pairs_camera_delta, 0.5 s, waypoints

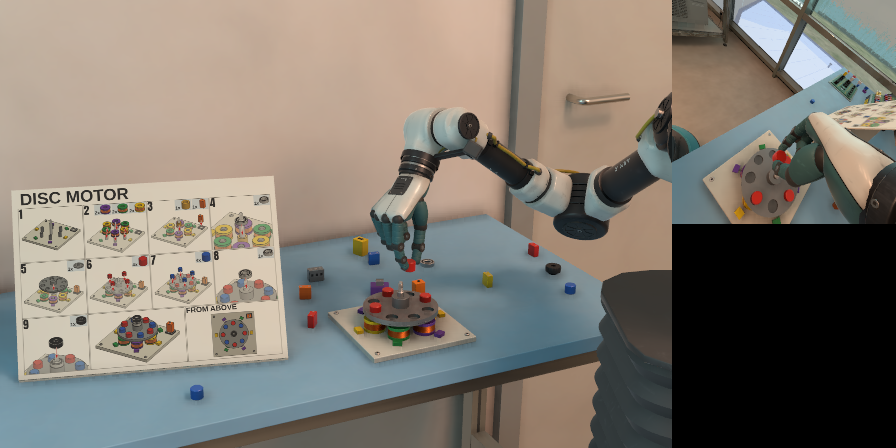R 121 58 1681, 12 96 23, -69 25 -68, 6, tips 15 32 124, 16 61 126, 6 45 63, -10 42 56, -22 42 51. Base. Camera 781, -1 -94 -35

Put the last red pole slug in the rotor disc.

position x=+8 y=+65 z=+1 rotation rx=-0.2 ry=-1.7 rz=-1.1 grip=-6 thumb thumb_x=+3 thumb_y=+13 thumb_z=-4 index index_x=+2 index_y=-13 index_z=-5 middle middle_x=+0 middle_y=-1 middle_z=+1 ring ring_x=+0 ring_y=+1 ring_z=-1 little little_x=+0 little_y=+0 little_z=+0 | base forward=+0 left=+0 turn_left=+0.0
